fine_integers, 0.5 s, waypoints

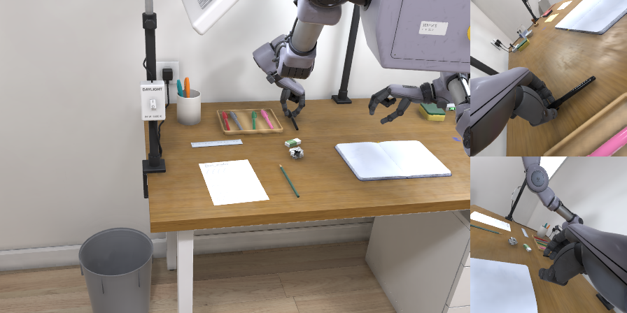R 365 -38 860, -1 55 -84, 25 81 53, 28, tips 15 25 124, 22 69 125, 5 68 126, -11 40 66, -27 37 60. L 562 205 761, 0 -1 -100, -9 100 -1, 10, tips 15 -32 124, 21 -58 125, 5 -56 125, -12 -42 57, -28 -40 52. Base. Camera -1018 391 1479, 87 0 -50, 3 -100 5
36458,-3829,85979,-3645,-29159,-8670,2836,1493,2532,12426,2244,6898,12533,500,6838,12562,-1130,4006,6609,-2701,3747,5990,56197,20460,76141,1469,-31361,118,1030,1455,-3163,12429,2137,-5753,12504,500,-5634,12543,-1168,-4216,5705,-2765,-3977,5160,0,0,0

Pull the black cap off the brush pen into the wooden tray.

36676,-3762,85878,-3489,-29180,-8769,2808,1502,2495,12446,2240,6855,12456,500,6779,12516,-1131,4006,6683,-2702,3746,6014,56198,20189,76841,1479,-31359,120,0,1511,-3855,12273,2139,-5480,12414,500,-5266,12387,-1145,-4137,5756,-2742,-3985,5152,-10,10,0
